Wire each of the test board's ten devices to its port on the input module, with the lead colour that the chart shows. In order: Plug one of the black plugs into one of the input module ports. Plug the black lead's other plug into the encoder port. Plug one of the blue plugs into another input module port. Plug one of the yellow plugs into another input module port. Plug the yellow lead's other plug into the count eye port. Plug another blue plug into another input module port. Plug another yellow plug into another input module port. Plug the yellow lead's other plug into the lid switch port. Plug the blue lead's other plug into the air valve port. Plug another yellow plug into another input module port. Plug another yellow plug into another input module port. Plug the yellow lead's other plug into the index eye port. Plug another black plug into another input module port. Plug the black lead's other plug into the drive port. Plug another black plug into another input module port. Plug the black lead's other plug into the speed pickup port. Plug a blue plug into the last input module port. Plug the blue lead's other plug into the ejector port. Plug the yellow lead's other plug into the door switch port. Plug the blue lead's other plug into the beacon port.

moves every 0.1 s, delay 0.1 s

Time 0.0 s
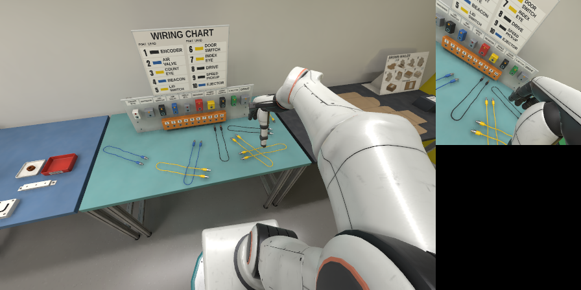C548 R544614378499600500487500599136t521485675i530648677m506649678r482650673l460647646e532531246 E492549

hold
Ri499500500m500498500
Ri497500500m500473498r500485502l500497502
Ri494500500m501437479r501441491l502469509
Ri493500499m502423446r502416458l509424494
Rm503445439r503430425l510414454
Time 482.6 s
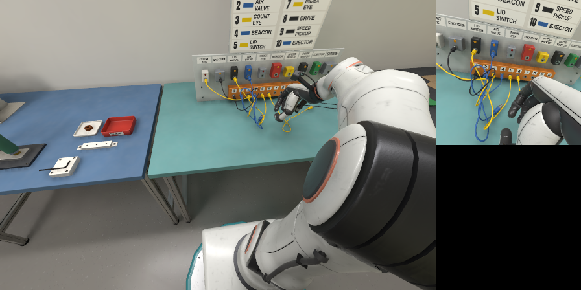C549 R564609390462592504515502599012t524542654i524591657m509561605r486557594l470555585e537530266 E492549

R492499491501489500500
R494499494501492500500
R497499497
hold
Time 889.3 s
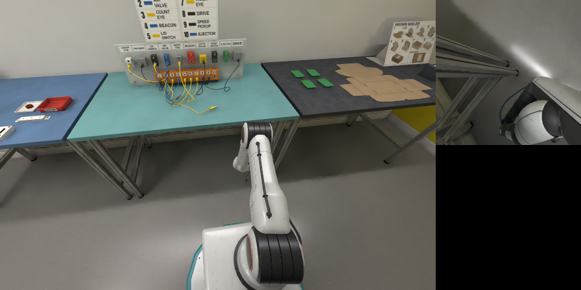C548 R554742436496536593545584470000t522559677i523574679m509564589r486561579l469559572e535596349 E492549

R501493483489491505500
R502493479489492505500
R503493476489492504500
R505491473488492503500
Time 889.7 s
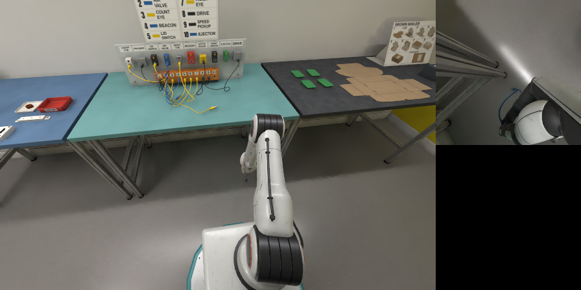C548 R553740427483549585543582461000t522559677i523574679m509564589r486561579l469559572e542586346 E492549

R507490471487492502500
R509490468487492502500
R511491464487493501500
R513490461487494501500
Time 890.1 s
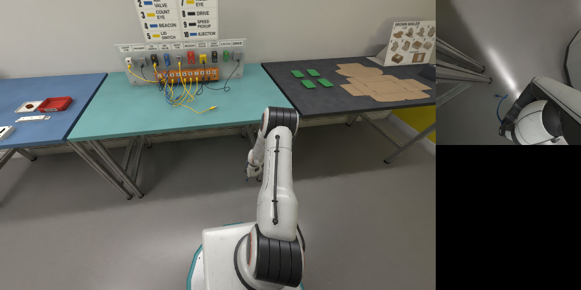C548 R556738414473562573545575452000t522559677i523574679m509564589r486561579l469559572e546578342 E492549

R516489460487494500500
R518488460487494499500
R519488460487495498500
R519487460487496497500
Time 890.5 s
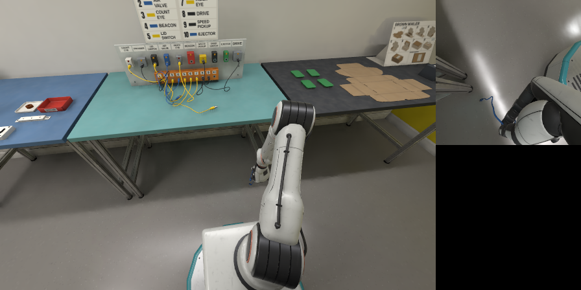C548 R562733395467575557550565443000t522559677i523574679m509564589r486561579l469559572e551569336 E492549

R518484462488496497500
R511472478492497497500
R504460495497498497500
R500454503499498496500
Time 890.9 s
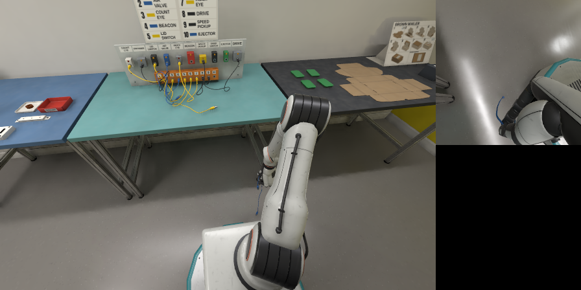C548 R568721382467583544556555438000t522559677i523574679m509564589r486561579l469559572e552557327 E492549

R499454504500498496500
R499453504501498497500
R499451504501497497500
R498451503501498496500
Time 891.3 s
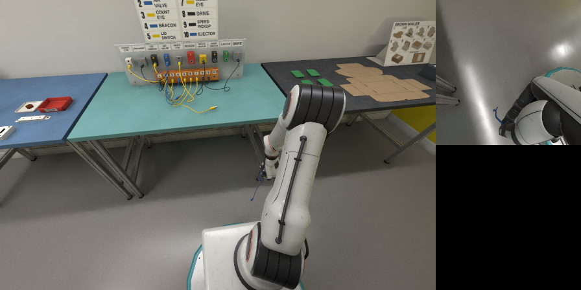C548 R568701384471585544561552440000t522559677i523574679m509564589r486561579l469559572e547545315 E492549

R498450503502498496500
R498451502502498496500
R499453503502498496500
R500454502503498496500
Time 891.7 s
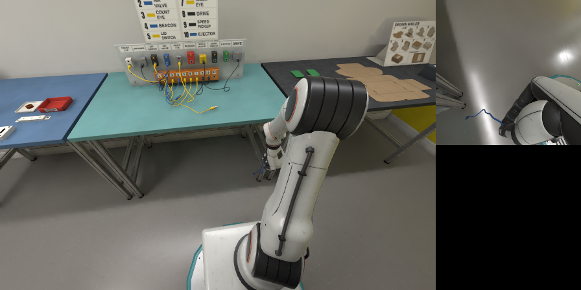C548 R568682385475585545566550443000t522559677i523574679m509564589r486561579l469559572e543537304 E492549

R500456500503499496500
R500454500503499496500
R501454502503499496500
R501453503504499496500
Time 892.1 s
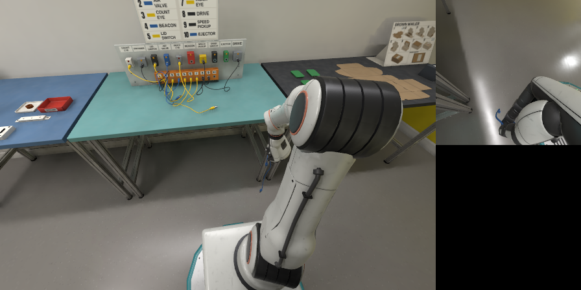C548 R569660386480585549570547447000t522559677i523574679m509564589r486561579l469559572e538529287 E492549

R500453503504500496500
R500455502504500496500
R500457503504500496500
R500455503504500496500
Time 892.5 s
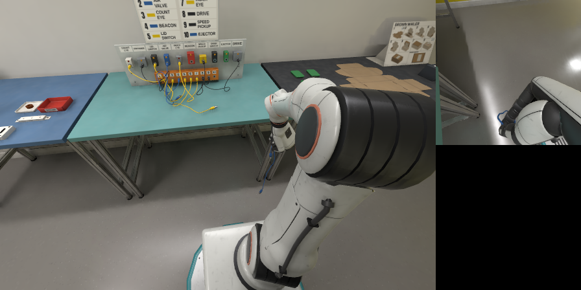C548 R570640387485583554573546450000t522559677i523574679m509564589r486561579l469559572e534527275 E492549

R499454502504501496500
R499454501505501496500
R499455500505501496500
R499456499505501497500
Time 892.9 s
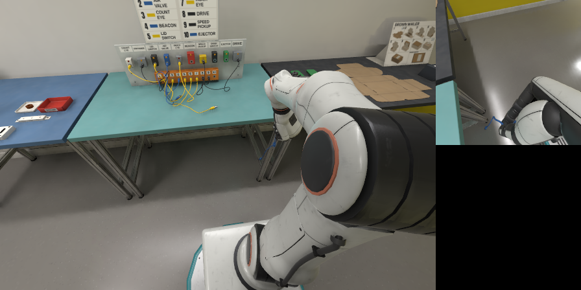C548 R570620388491580560575544452000t522559677i523574679m509564589r486561579l469559572e532526264 E492549

R500457498505501497500
R501455499505502497500
R500453501505502497500
R500453502505502497500
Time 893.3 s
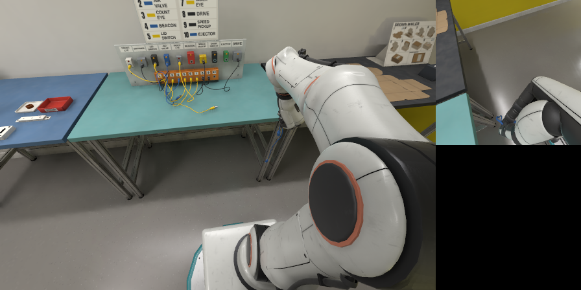C548 R570600388496575565576544453000t522559677i523574679m509564589r486561579l469559572e531526257 E492549

R500453501505503497500
R500455499505503498500
R500456498505503498500
R500456496505503498500
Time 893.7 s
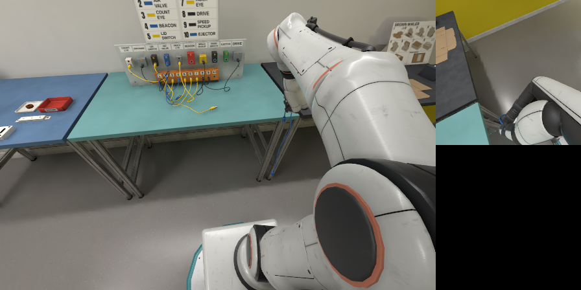C548 R570582388501571570576545453000t522559677i523574679m509564589r486561579l469559572e531526253 E492549

R500455495506504498500
R502456492506504499500
R503458490506504499500
R503459489506504499500
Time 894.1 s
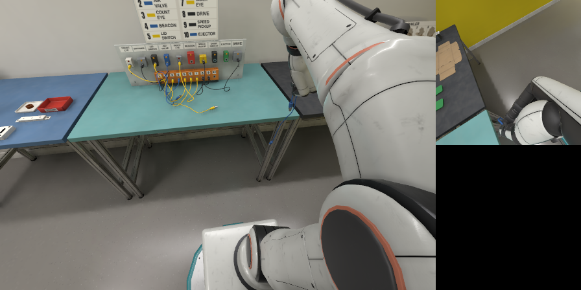C548 R571562385508565576574547452000t522559677i523574679m509564589r486561579l469559572e531527250 E492549

R503459488506505499500
R503459487506505500500
R504460487507505500500
R505459486507505500500
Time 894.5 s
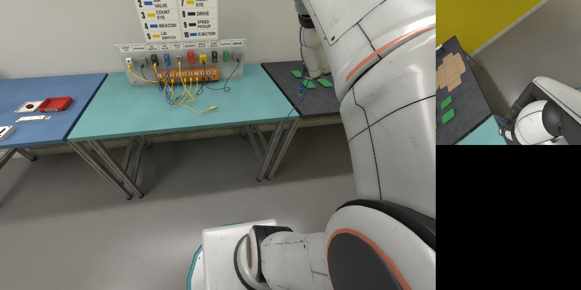C548 R573543380513558581571551452000t522559677i523574679m509564589r486561579l469559572e531527246 E492549

R504457485507505500500
R503456485507506501500
R502458485507506501500
R502459486508505501500
